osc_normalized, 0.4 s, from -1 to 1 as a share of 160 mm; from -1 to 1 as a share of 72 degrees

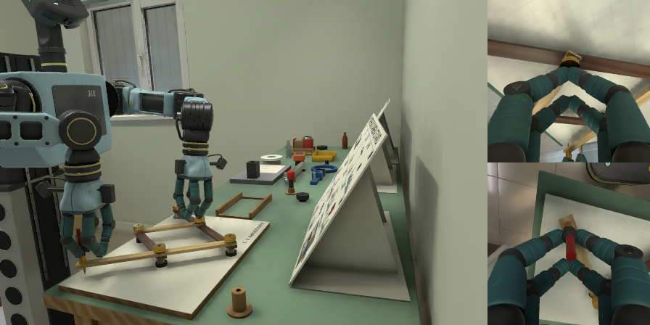R 327 -313 57, -4 0 -100, -8 100 0, 7, tips 19 -11 130, 19 13 130, -19 5 130, -19 -5 129. L 449 -110 58, -8 -14 -99, 82 -58 1, 0, tips 18 5 130, 19 -5 130, -19 -5 131, -19 6 131. Base. Camera 743 -838 326, -22 96 -20, 98 21 -5

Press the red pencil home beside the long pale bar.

[0.002, 0.003, -0.017, 0.000, 0.000, 0.000, 1.00, 0.000, 0.000, 0.000, 0.006, -0.001, -0.003, 0.000, 0.000, 0.000, 0.000, 0.000, 0.000, 0.000, 0.000, 0.000, 0.000, 0.000, 0.000, 1.00, 0.000, 0.000, 0.000, 0.000, 0.000, 0.000, 0.000, 0.000, 0.000, 0.000, 0.000, 0.000, 0.000, 0.000, 0.000]
